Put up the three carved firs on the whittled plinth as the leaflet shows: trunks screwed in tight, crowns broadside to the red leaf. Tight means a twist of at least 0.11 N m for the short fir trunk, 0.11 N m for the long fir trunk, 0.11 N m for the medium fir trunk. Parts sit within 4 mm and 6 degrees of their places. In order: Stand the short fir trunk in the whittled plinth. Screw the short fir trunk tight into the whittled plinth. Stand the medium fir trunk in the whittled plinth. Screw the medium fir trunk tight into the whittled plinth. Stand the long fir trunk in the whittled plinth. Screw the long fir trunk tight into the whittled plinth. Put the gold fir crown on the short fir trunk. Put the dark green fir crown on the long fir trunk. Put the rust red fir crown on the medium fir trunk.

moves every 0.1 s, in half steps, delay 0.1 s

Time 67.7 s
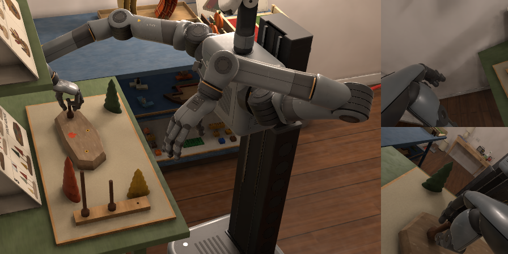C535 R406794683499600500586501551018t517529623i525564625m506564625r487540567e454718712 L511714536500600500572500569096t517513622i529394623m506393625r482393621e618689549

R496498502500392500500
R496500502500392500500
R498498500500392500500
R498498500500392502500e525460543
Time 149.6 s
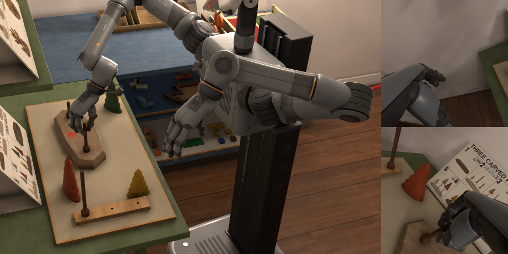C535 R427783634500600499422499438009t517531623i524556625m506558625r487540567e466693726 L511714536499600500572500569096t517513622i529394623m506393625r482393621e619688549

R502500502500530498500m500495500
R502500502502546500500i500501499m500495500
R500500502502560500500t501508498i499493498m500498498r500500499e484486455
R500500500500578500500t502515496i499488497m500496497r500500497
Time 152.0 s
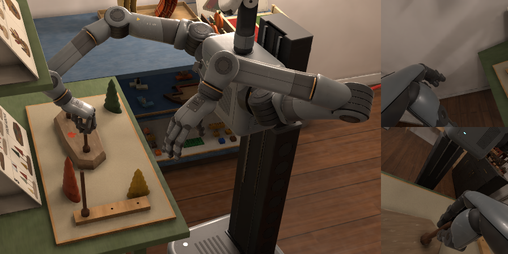C535 R428783634500600501597500474000t515535623i524555626m506550622r486543557e453712705 L511714535499600501572500569096t517513622i529394623m506393625r482393621e619689549

R498502504498604500500t506518493i499486494m500498499
R498502502498604502500
R498502502498604502500
R498502504498602502500
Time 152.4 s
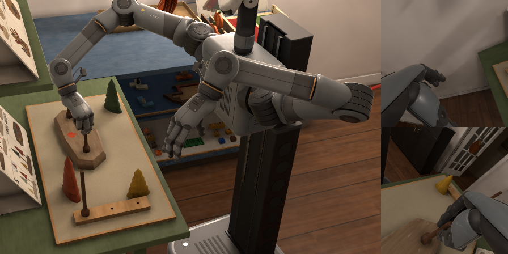C535 R428783634500600501550501414000t516536623i524555625m506550622r486543557e460708723 L511714536499600501572500569096t517513622i529394623m506393625r482393621e619689549

R500502502498594502500
R498500502496558502500
hold
R498502502500504500500
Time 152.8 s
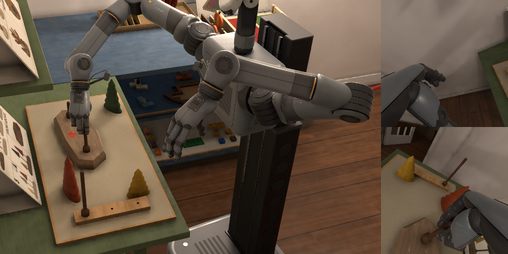C535 R428783634500600500499500400001t516536622i524554625m506553623r486543557e465704730 L512714536499600501572500569096t517513622i529394623m506393625r482393621e619689549

R498502500500502500500
hold
R498502500500498502500t504513496i499489496
R498502498500488502500t501504499i500496499m500499500
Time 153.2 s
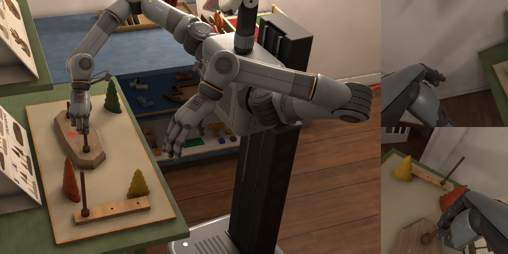C535 R428783634500600499498499400001t516536622i524554625m506553623r486543557e465704730 L512714536499600500572500569096t517513622i529394623m506393625r482393621e619689549

R496502498500470502500t500499500i500501500m500501500
R496504498502436500500t500499500i500502500m500502500e475516467
R496506498502406500500t500499500i500502500m500503500
R498506496502392500500t500498499i500501499m500503500
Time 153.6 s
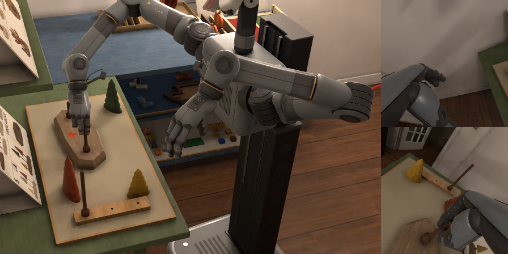C535 R428783634499600500533500406005t517534623i524557626m506554623r486543557e460708723 L512714536499600500572500569096t517513622i529394623m506393625r482393621e619689549

R500504496500390500500t500495500i501508500m500508501r500499502
R504502498500390500500t500487500i501514499m500513501r500499505
R504502502502390500500t500483501i502519498m500517501r500498506e475508405
R502500502502390502500t500484501i502516499m500517501r500498506
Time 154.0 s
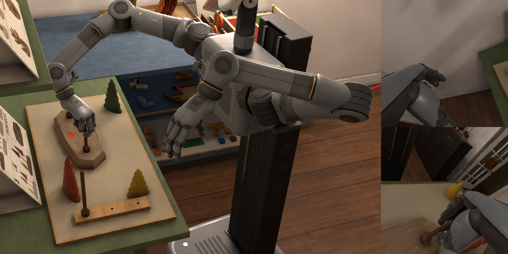C535 R428784634500600499592500461023t516526623i525567625m506564624r487542560e452713704 L511714536499600500572500569096t517513622i529394623m506393625r482393621e619688549

R502500502502390502500t500491501i501509500r500499505
R502502502502388500500t500497500r500500504
R500502502502388500500
R500502502502390502500
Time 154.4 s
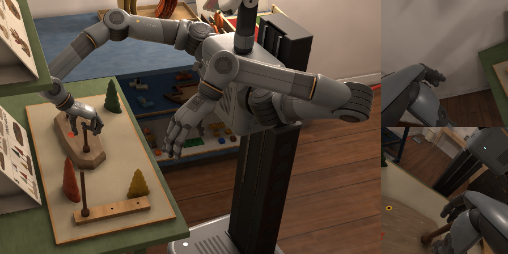C535 R428785634500600499591501542047t516514624i526579625m506578625r487540566e451712688 L511714535500600500572500569096t517513622i529394623m506393625r482393621e619688549

R500500502502388502500e507466462
R500500504502388502500
R498500504502388502500
R498500502502390506500
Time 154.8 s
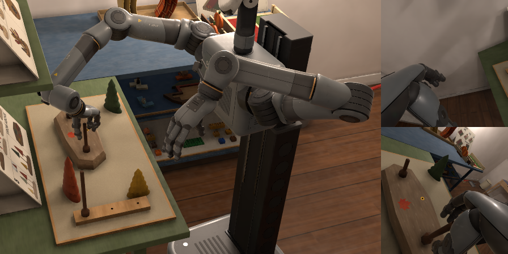C535 R428785635500600499529501596047t517515623i526579625m506578625r487541566e453704684 L511714535500600500572500569096t517513622i529394623m506393625r482393621e619689549

R498500502502392510500
R500500502498392514500e515450541
R500500502494392514500
R500500502492392512500
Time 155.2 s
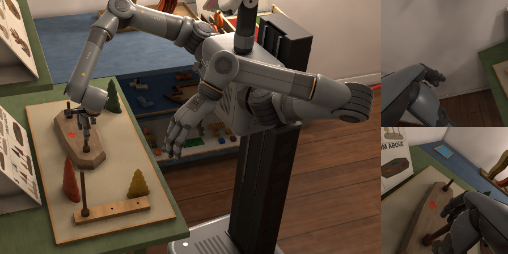C535 R427786635494600496449500586047t517515623i526579625m506578625r487541566e456695693 L511714535500600501572500569096t517513622i529394623m506393625r482393621e619689549

R498502504490394510500
R496502502486394508500e532486609
R498502502486400506500
R500498502490432504500
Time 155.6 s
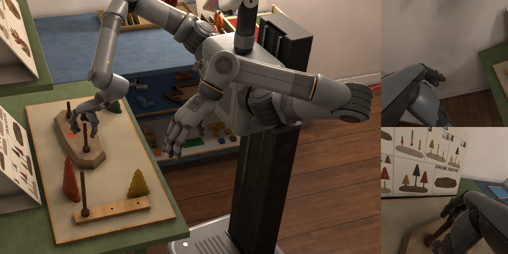C535 R427786635496598482402500521047t517515623i526579625m506578625r487541566e462692716 L511714536499600501572500569096t517513622i529394623m506393625r482393621e619689549

R498502502492466502500
R498518502486488500500
R498534506478498497500
R500544508478500497500
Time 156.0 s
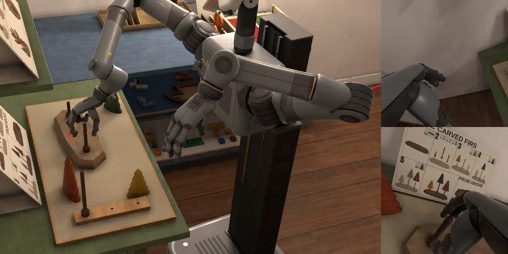C535 R427789635500596473400499496047t517515623i526579625m506578625r487541566e464695723 L511714535499600501572500569096t517513622i529394623m506393625r482393621e619689549

R500546506484502499500
R500542502
R500536500498500500500e486512486
R500528500
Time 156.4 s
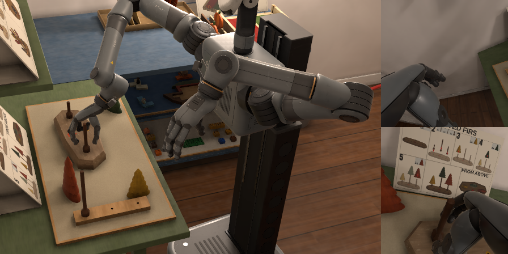C535 R427798636501593464400500497047t517515623i526579625m506578625r487541566e462700723 L511714536499600500572500569096t517513622i529394623m506393625r482393621e619689549

R500520500
R500514500
R500508502m500501500
R500508502
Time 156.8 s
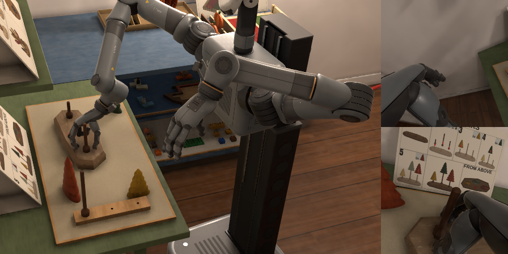C535 R426802636500593464400499497047t517515623i526579625m506577624r487541566e461701721 L512714536499600500572500569096t517513622i529394623m506393625r482393621e619688549

hold
Rm500502501
Rm500503501
R502508502t500503500i500497500m500499501
R504510502500504498500t500509500i499492500m500493501
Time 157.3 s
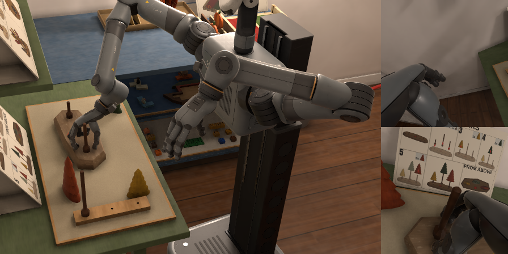C535 R426802636500593464400499497047t517515623i526579625m506577624r487541566e461701721 L512714536499600500572500569096t517513622i529394623m506393625r482393621e619688549

R506510502500506496500t500512500i499488500m500490501
R508512502500506494500t500511500i499488500m500489501
R508512502502506496500t500510500i499488500m500488500
R506512504502510496500t500497500i499494500m500489500
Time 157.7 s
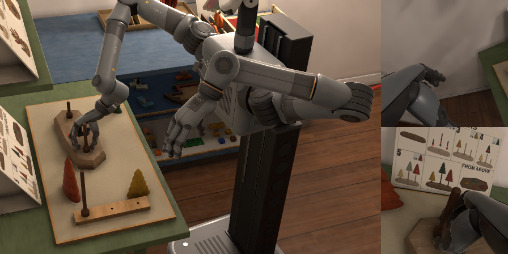C535 R426802636499593464400499500027t516524624i525566625m506570624r487541566e460701721 L512714536499600500572500569096t517513622i529394623m506393625r482393621e619688549

R504512502500514496500i500496500m500496501
R504512502500522496500i500499500m500496501
R508512502500530496500t501508499i500496499m500499500
R510512502500536496500t502521496i499491497m500495498r500500498
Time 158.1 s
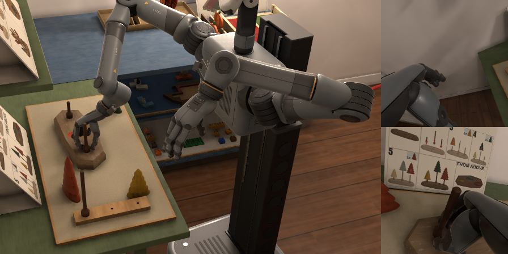C535 R426802636494593464401499514025t516521624i525562625m506563624r487541566e459702718 L511714536499600500572500569096t517513622i529394623m506393625r482393621e619688549

R510512502500536496500t503531491i499486495m500490496r500500497
R508510502502536498500t503529490i499484494m500490496
R506510504502536498500t504528490i498480493m500490497r500500497e485508459
R504510504500538498500t506527490m500490496r500500497
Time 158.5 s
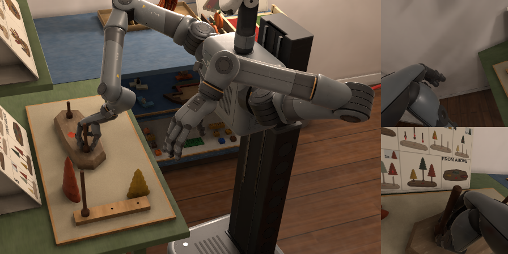C535 R428802636486593467408500539016t514529623i525562625m506560623r487541564e456704711 L512714535499600500572500569096t517513622i529394623m506393625r482393621e619689549

R506510504502538498500
R506512504502538498500t508526491r500500497
R506512504500536496500t508524492i499483494m500491496
R506512504500536496500t508523493i499484494r500501497
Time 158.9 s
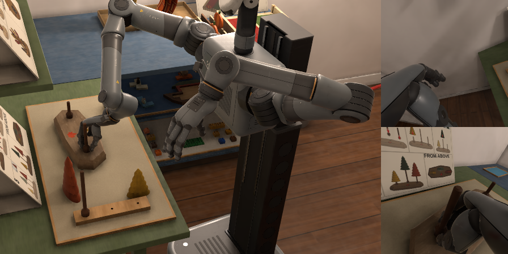C535 R428802636477593472422500562016t513529623i525562625m506560623r487541560e453707703 L512714535499600500572500569096t517513622i529394623m506393625r482393621e619689549

R506512502502538498500t508522493i499485494m500492497
R506512502502538498500t508521494i499485495m500493498r500501498
R506512502500536498500t509520494r500501498
R504512502500524498500i499484494
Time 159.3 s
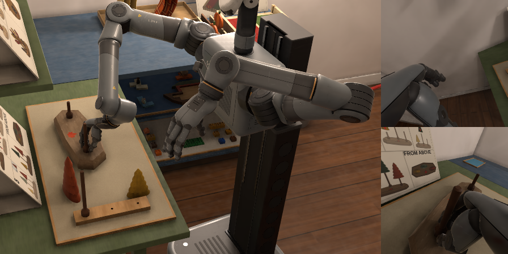C535 R429802636471593479441500581016t513529623i525563626m506559623r487542558e452710697 L512714535499600500572500569096t517513622i529394623m506393625r482393621e619689549

Rt508519494i498482493m500499500r500501499
Rt506518495m500502501
hold
Rt505514496i499486495
Rt502505499i500495499m500501500
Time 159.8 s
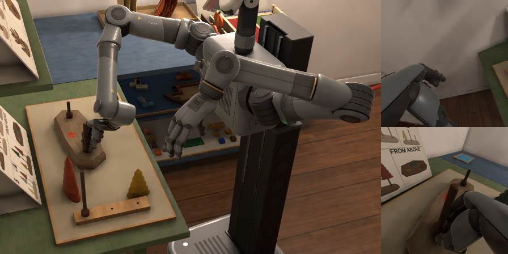C535 R429802636470593480446501584014t515529623i525563626m506555621r486543556e452711696 L512714536499600500572500569096t517513622i529394623m506393625r482393621e619689549

Rt500499500i500501500
Rt500499500i500501500
R496506500t500498500i500502500m500503501
Rt501497500i500502500m500504501
Rt501493501i501507500m500510502r500499502
Rt502486501i501512499m500517503r500499505
Rt503481501i501512499m500526504r500499505
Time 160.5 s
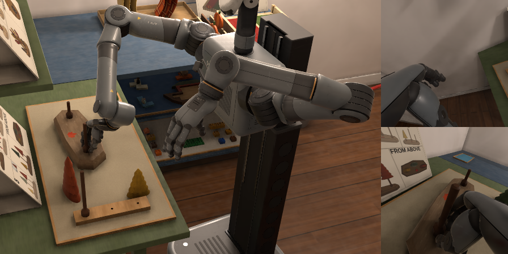C535 R429803636470593480447501585025t516524623i526571626m506560620r487542558e452711696 L512714536499600500572500569096t517513622i529394623m506393625r482393621e619689549

Rt502481500m500526504r500499505
Rt501491500m500527504r500499505
Rt500502500m500524503r500499505
Rt499507500m500520503
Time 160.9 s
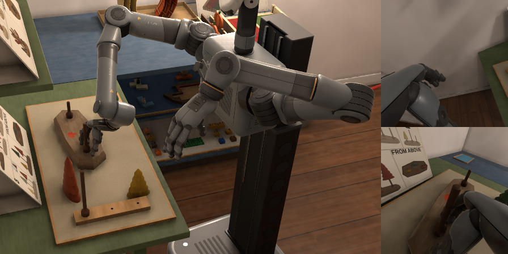C535 R429802635469593481447500585055t518508623i526579625m506580622r487541565e451711695 L512714535499600501572500569096t517513622i529394623m506393625r482393621e619689549

R498508506500500498500t499507500m500516503
R498504506m500512503
R496496504m500509503
R498488504m500505503
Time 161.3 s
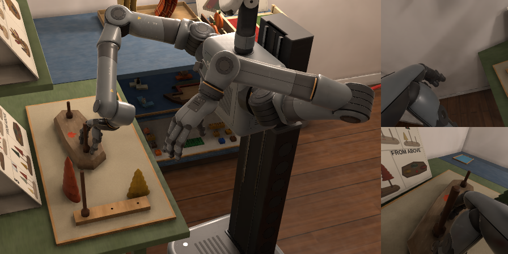C535 R429801636470593481447500585054t517515623i526579625m506592625r487540566e452710696 L512714535499600500572500569096t517513622i529394623m506393625r482393621e619689549

R498480502m500499502
R500476500m500488499
Rm500486498
R502496500
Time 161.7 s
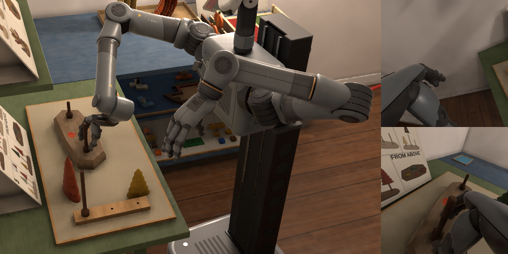C535 R429797636470593481447500585050t517515623i526579625m506584625r487540566e452708698 L511714536499600500572500569096t517513622i529394623m506393625r482393621e619689549

R500500500
Rm500498500
R500496500500498500500t500502500i500497500m500497500
R500482500500490500500t500504500i500495500m500495500
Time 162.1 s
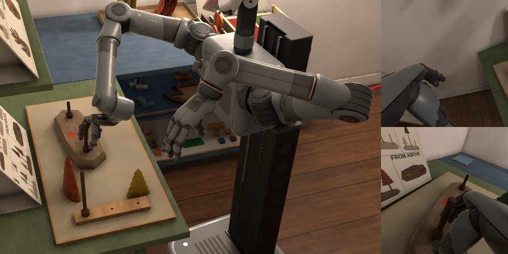C535 R429797636470593481446500584047t517515623i526578625m506578625r487540566e452708698 L511714536500600500572500569096t517513622i529394623m506393625r482393621e619689549

R500466500500482500500t500504500m500495500
R498452502500476500500t500504500i500495500m500495500
R498444502500472500500t500504500i500496500m500496500
R498438502500468500500
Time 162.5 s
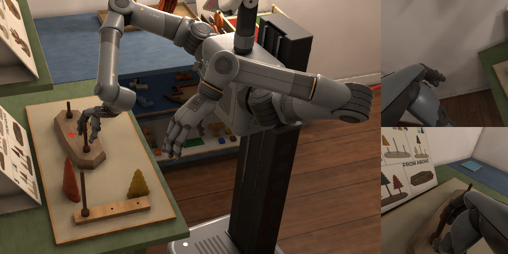C535 R429787636474594476432501574036t517520623i526572625m506572625r487540566e455701706 L511714536499600501572500569096t517513622i529394623m506393625r482393621e619689549

R498432502500464500500t500501500e530458557
R498428500500464500500t501509499i500494499m500495499r500500499
R498430500502464500500t500501500i500499500m500499500r500500501
R496436490506466498500t500507499i500496499m500496499r500500499
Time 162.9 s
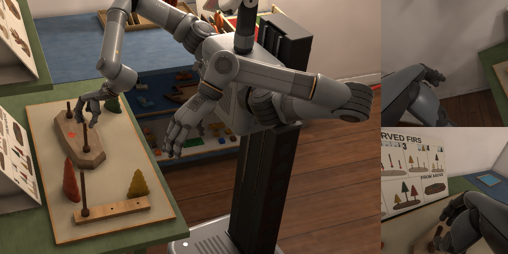C535 R429772636482594470415500552026t517526623i525568624m506569624r487540566e462694719 L511714536499600501572500569096t517513622i529394623m506393625r482393621e619688549

R499444476510468494500t499497501i500503501m500502501r500500501
R499454458514468492500i500502500
R502466446516468495500
R502474440516466495500i500501500m500501500
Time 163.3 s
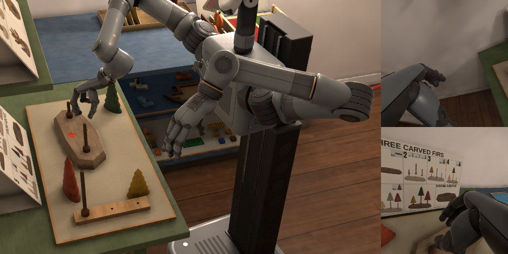C535 R429762628493597477405500530030t516523624i526570625m506570625r487540567e463691717 L511714536499600500572500569096t517513622i529394623m506393625r482393621e619688549

R504480438516466497500
R506484438516468499500
R506488436518468499500
R506490434518468499500e490492440
